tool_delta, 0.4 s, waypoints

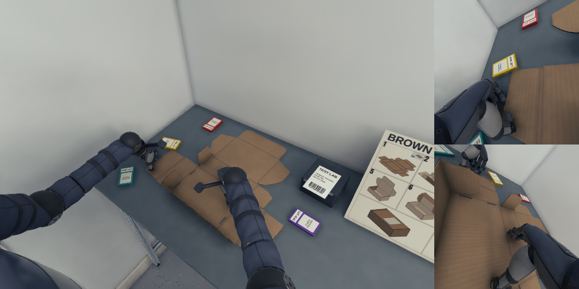R -37 790 578, 0 100 3, -20 -3 98, 96, tips 16 -10 122, 21 106 124, 4 107 125, -13 107 122, -28 104 102. L -325 808 737, 0 99 -12, -4 -12 -99, 13, tips 17 -27 106, 17 -66 106, 7 -44 74, -10 -40 66, -22 -39 59. Base. Camera 1655, -6 69 72, 100 9 0

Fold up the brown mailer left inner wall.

R501495520503501500490t502501501i500500500m501494502r500500500l500500500 L509505510498500500501t500500500i500499502m500500500r500500499l500500500 B500500500
